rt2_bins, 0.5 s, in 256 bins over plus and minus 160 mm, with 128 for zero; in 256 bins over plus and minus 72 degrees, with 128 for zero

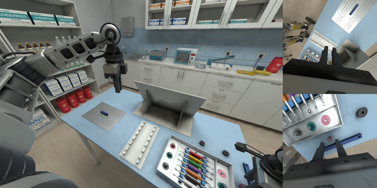R 406 -275 54, -1 -1 -100, 97 -25 -1, 36. L 401 300 321, 0 0 -100, 94 34 0, 14. Base. Camera 119 40 537, 74 38 -55, 46 -89 0

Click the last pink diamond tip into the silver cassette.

0 128 128 124 128 128 128 173 128 128 128 128 128 128 223 128 128 128
